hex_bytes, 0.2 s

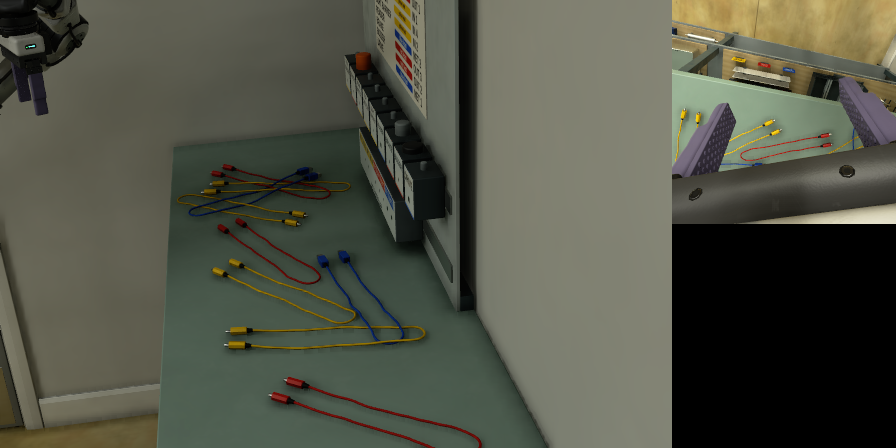R -557 483 1567, -2 100 -1, -54 0 84, 87. Base. Camera 871, -3 43 90, 100 6 0

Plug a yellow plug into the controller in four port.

6DB81481380D88E6BE91C800800800
